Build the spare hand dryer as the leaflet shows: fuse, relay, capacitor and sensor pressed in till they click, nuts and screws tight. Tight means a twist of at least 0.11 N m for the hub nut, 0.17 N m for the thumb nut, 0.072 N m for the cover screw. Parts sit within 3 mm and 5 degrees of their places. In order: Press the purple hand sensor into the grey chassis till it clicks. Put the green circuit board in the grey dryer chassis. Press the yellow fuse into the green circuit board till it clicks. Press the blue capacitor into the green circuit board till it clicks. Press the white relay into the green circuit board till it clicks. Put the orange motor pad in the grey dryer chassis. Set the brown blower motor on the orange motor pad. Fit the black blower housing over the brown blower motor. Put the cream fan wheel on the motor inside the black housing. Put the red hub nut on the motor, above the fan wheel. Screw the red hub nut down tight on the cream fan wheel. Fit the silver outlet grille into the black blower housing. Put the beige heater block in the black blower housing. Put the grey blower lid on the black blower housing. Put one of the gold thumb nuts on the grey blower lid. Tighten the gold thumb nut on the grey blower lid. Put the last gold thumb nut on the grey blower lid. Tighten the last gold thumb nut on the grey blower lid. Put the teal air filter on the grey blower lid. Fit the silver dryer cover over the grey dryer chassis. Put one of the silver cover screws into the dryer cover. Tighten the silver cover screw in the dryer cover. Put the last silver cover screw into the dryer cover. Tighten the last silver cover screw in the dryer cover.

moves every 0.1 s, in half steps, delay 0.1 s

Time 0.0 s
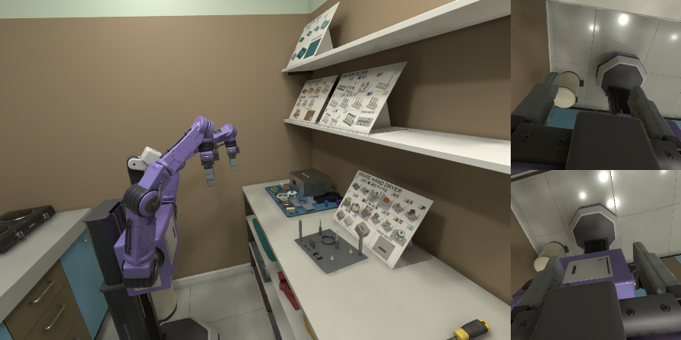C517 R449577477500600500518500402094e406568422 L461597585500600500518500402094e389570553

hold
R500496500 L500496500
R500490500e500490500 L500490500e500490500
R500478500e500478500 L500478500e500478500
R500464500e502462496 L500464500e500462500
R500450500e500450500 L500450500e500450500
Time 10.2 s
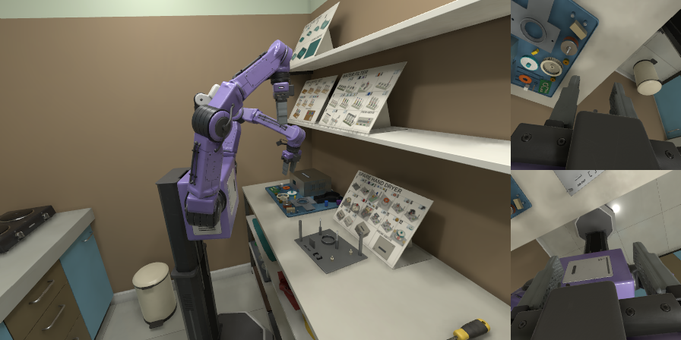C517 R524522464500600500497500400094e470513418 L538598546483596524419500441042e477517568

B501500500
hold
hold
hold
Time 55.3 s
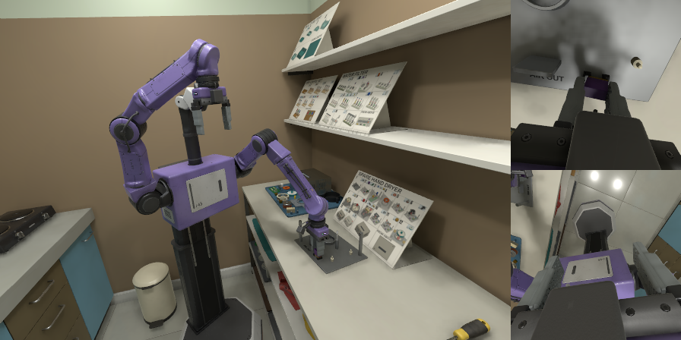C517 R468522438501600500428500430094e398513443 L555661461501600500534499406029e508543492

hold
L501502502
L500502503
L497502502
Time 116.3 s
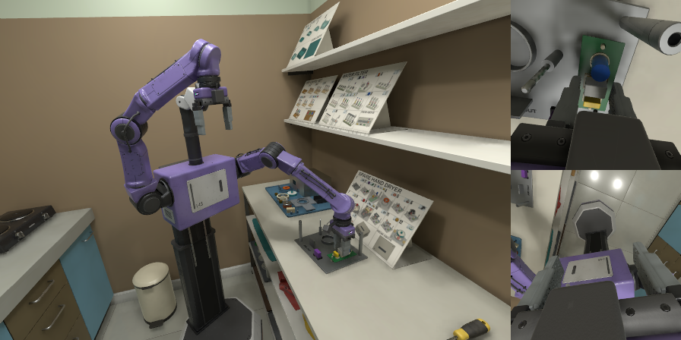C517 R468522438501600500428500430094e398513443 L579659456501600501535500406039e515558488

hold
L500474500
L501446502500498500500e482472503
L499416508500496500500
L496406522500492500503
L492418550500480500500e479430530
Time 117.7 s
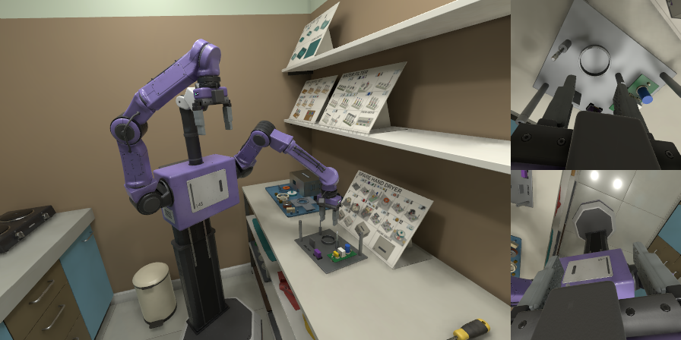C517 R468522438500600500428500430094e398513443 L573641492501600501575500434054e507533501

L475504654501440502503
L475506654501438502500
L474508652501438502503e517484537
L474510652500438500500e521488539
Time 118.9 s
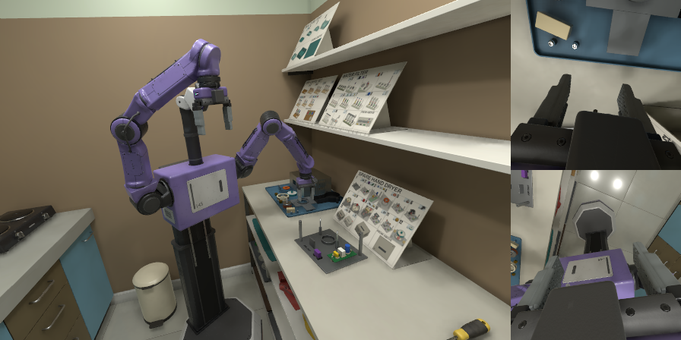C517 R468522438501600500428500430094e398513443 L562644562500600500597500524063e520528526

L476508655500440500497
L477508652501440502500e547526575
L477508652503440500500e545532576
L477508652503440500500e545536579
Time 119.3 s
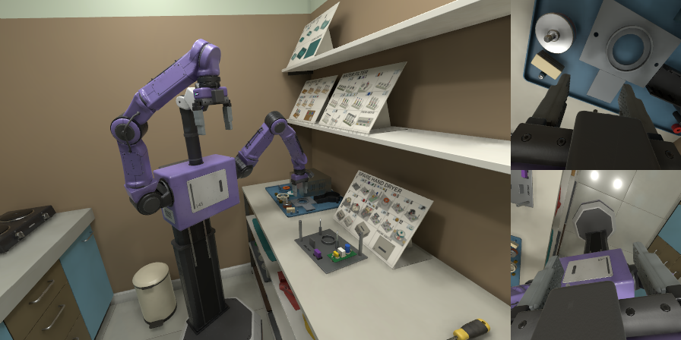C517 R468522438501600500428500430094e398513443 L558646588499600499582501557066e527531538

L475508654502440499500e539540585
L476508655502440499500e536544590
L475508656502440499500
L476508655502440499500
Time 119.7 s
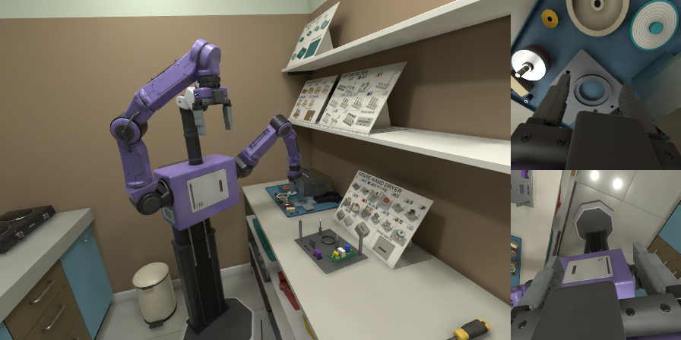C517 R468522438501600500428500430094e398513443 L554647611500600499560501580066e533537552

L475508654502440499500
L477508652503440500500
L477508652503442500500
L478508647503444500500
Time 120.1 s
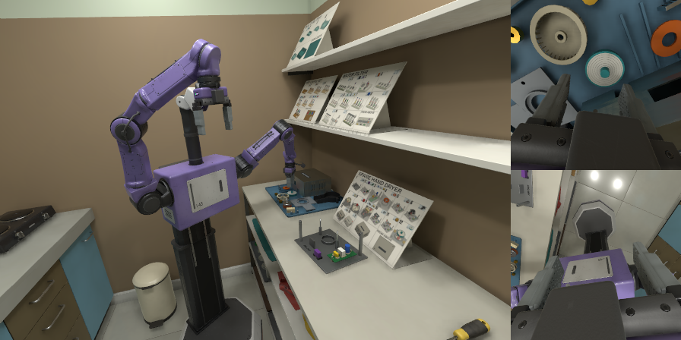C517 R468522438501600500428500430094e398513443 L551649632500600499535501594066e535546567

L480508636502448499500
L484506611502456499500
L488504583502468499500
L494502549
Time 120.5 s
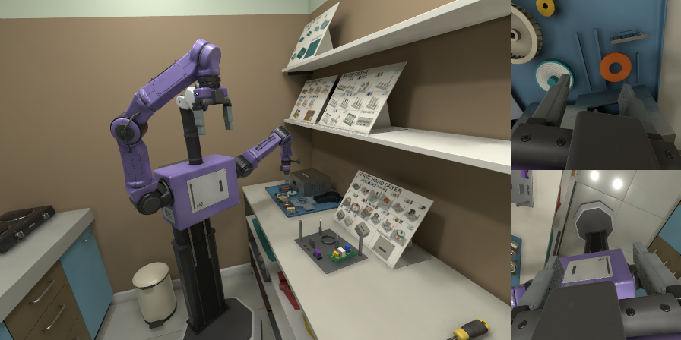C517 R468522438501600500428500430094e398513443 L548650652500600499509501600066e534556580

L498500524502490499500
hold
hold
hold
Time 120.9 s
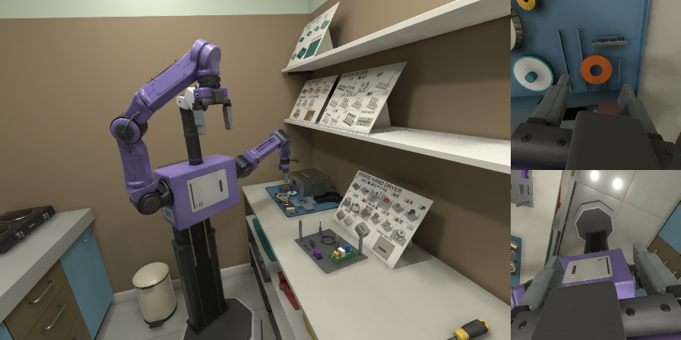C517 R468522438501600500428500430094e398513443 L547650656500600500502500600066e533558582

hold
L500520500
L502542499
L502566499
L503574500
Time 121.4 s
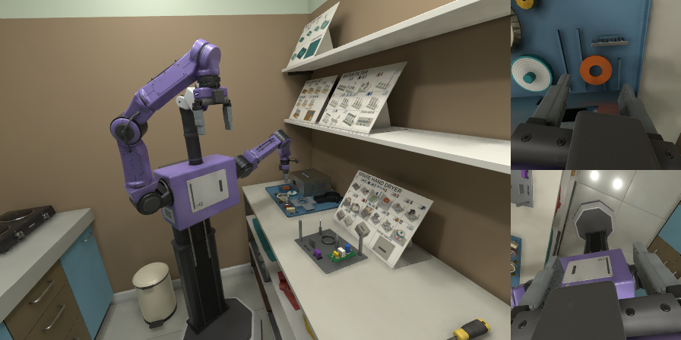C517 R468522438501600500428500430094e398513443 L547655656500600500502500600066e533560584

L503570500
L500554500
L500534500
hold
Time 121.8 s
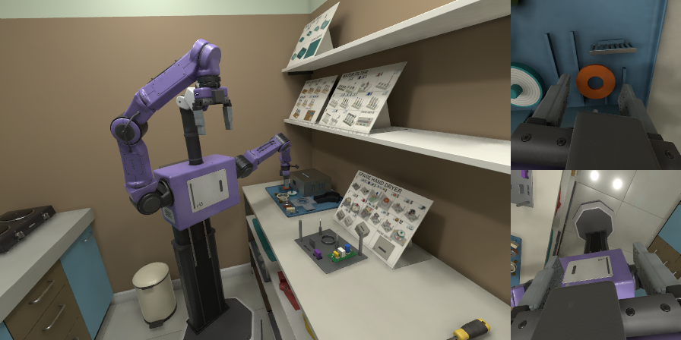C517 R468522438501600500428500430094e398513443 L547664656500600500502500600066e533565586

hold
L500502500500500500460
L500500500500500500460
L500500500500500500460
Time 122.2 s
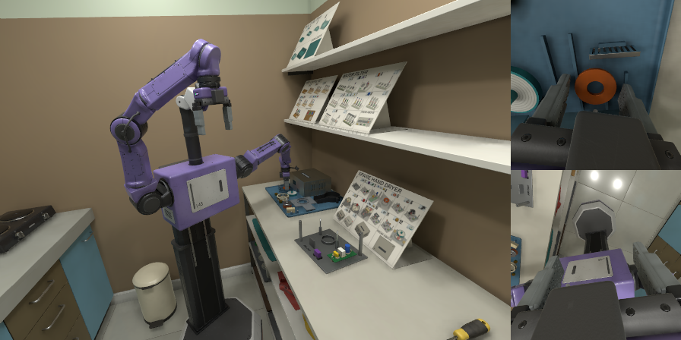C517 R468522438501600500428500430094e398513443 L547665656500600500502500600051e533566587

L500500500500500500490
L500498500500500500490
L500498500500500500490
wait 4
L499486498
L499472498
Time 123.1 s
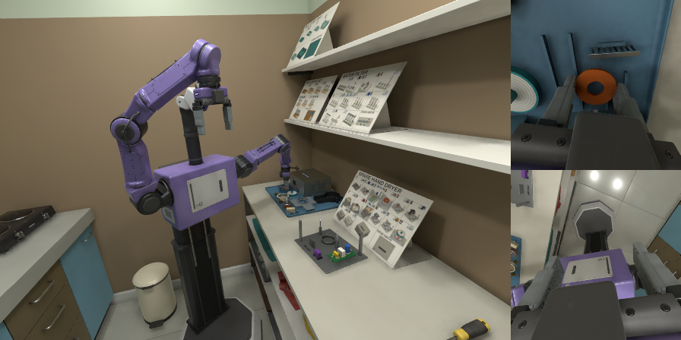C517 R468522438501600500428500430094e398513443 L547664656500600500502500600051e533566586

L499464498
L497466500
L498476501
hold
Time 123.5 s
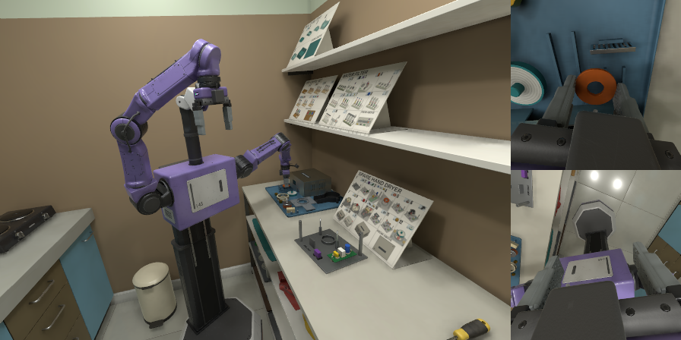C517 R468522438501600500428500430094e398513443 L547660656500600500502500600051e533563585

hold
hold
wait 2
L505474489500504500500
L510448480500506500500
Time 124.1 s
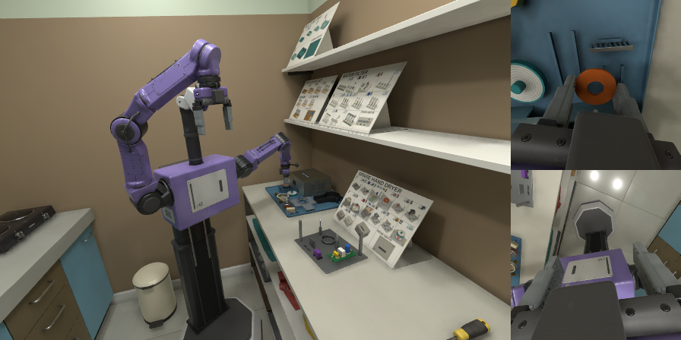C517 R468522438501600500428500430094e398513443 L547659656500600500503500600051e533562585

L518410467500512500500
L522388455500514500500
L527386441500520500500
L532400428498524501500
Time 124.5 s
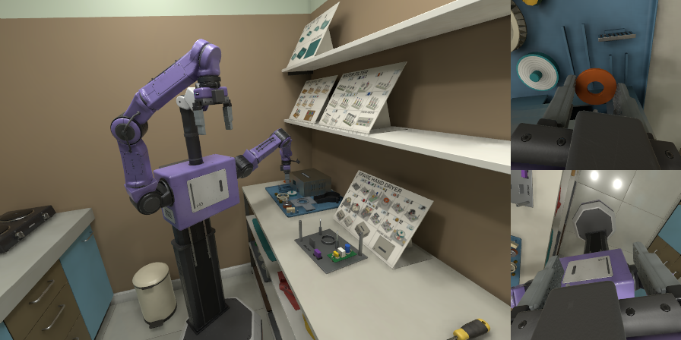C517 R468522438500600500428500430094e398513443 L551644651501600501509499600051e534552577

L541430406498532501500
L550460385498540501500e505448408
L556482369498546501500e505456400
L557494360498548501500
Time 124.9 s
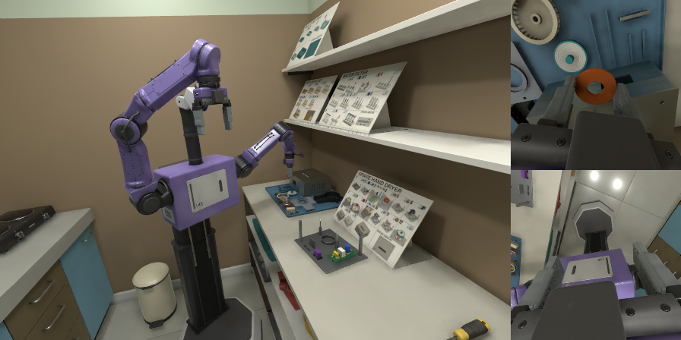C517 R468522438501600500428500430094e398513443 L556636638501600501525499597051e534543563

L555498354498550501500
L551500352498550501500
L547502350498552501500
L544502350497552500500
